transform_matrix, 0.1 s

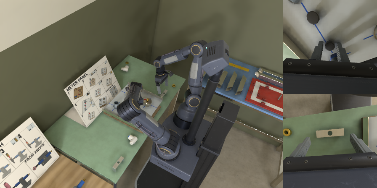R 302 -280 78, -31 2 -95, 5 100 0, 102. L 371 45 76, 0 0 -100, -55 -84 0, 33. Base. Camera -79 997 1296, 28 -65 -70, -87 -48 10
right matrix: -0.949 0.053 -0.310 0.302 0.050 0.999 0.019 -0.280 0.311 0.003 -0.951 0.078; gripper: 0.102
left matrix: 0.838 -0.546 -0.003 0.371 -0.546 -0.838 0.001 0.045 -0.003 0.001 -1.000 0.076; gripper: 0.033
base: 0.000 0.000 0.000

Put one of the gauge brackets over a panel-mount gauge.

right matrix: -0.949 0.053 -0.310 0.303 0.050 0.999 0.019 -0.280 0.311 0.003 -0.951 0.078
left matrix: 0.997 -0.071 -0.004 0.371 -0.071 -0.997 -0.001 0.044 -0.004 0.001 -1.000 0.076
